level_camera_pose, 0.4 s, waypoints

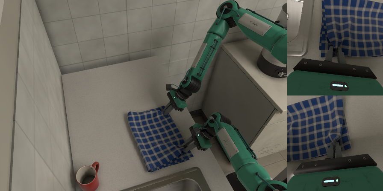R 118 950 724, -55 81 -18, -32 0 95, 4. L 199 953 521, -58 81 -11, -22 -3 98, 16. Camera 973, 1 75 66, 100 -1 0
R529737431445581482468500595004 L550738380442581489478497598016

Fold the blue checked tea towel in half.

R529737431445581482468500595001 L550739378443581489478498598032
